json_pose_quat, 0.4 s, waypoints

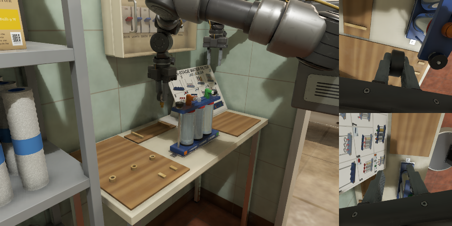R 579 -178 313, 0 0 -100, -96 -29 0, 41. L 590 195 216, 0 0 -100, -100 2 0, 19. Base. Camera -16 883 481, 60 -73 -34, -77 -64 1
{"right": {"position": [0.579, -0.178, 0.313], "rotation": [0.001, -0.802, 0.597, 0.001], "gripper": 0.041}, "left": {"position": [0.590, 0.195, 0.216], "rotation": [0.001, 0.700, -0.714, -0.001], "gripper": 0.019}, "base": [0.000, 0.000, 0.000]}

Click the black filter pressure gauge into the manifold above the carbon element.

{"left": {"position": [0.549, 0.105, 0.283], "rotation": [0.001, 0.697, -0.717, 0.000], "gripper": 0.009}}
